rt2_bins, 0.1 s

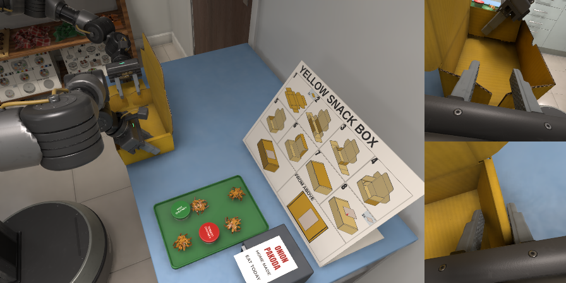R 586 -120 840, 56 -2 -83, -4 -100 -1, 34. L 568 101 873, -5 -96 -26, -100 6 -2, 45. Base. Camera 541 -703 1528, 24 59 -77, 93 -37 0

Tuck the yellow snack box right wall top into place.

0 128 128 128 128 127 127 187 128 128 128 128 128 128 149 128 128 128
